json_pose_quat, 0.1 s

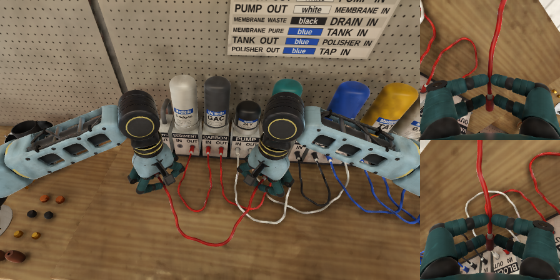R 407 -131 134, 2 -1 -100, 65 76 0, 2, tips 19 -9 109, 19 10 109, -19 13 109, -19 -13 109. L 412 127 135, 2 1 -100, -59 81 -1, 2, tips 19 8 109, 19 -10 109, -19 -13 108, -19 13 108. Base. Head 0 45. Camera 134 0 568, 71 0 -71, 0 -100 0
{"right": {"position": [0.407, -0.131, 0.134], "rotation": [0.010, 0.347, 0.938, -0.002], "gripper": 0.002, "thumb": [0.019, -0.009, 0.109], "index": [0.019, 0.010, 0.109], "middle": [-0.019, 0.013, 0.109], "ring": [-0.019, -0.013, 0.109]}, "left": {"position": [0.412, 0.127, 0.135], "rotation": [0.010, -0.309, 0.951, 0.001], "gripper": 0.002, "thumb": [0.019, 0.008, 0.109], "index": [0.019, -0.010, 0.109], "middle": [-0.019, -0.013, 0.108], "ring": [-0.019, 0.013, 0.108]}, "base": [0.000, 0.000, 0.000], "head": [-0.001, 0.785]}

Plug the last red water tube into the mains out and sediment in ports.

{"right": {"position": [0.409, -0.131, 0.133], "rotation": [0.009, 0.347, 0.938, -0.002], "gripper": 0.000, "thumb": [0.019, -0.006, 0.107], "index": [0.019, 0.005, 0.106], "middle": [-0.019, 0.010, 0.107], "ring": [-0.019, -0.010, 0.107]}, "left": {"position": [0.413, 0.127, 0.135], "rotation": [0.010, -0.309, 0.951, 0.002], "gripper": 0.000, "thumb": [0.019, 0.005, 0.108], "index": [0.019, -0.005, 0.106], "middle": [-0.019, -0.010, 0.106], "ring": [-0.019, 0.009, 0.106]}, "base": [0.001, 0.009, 0.001], "head": [0.000, 0.782]}
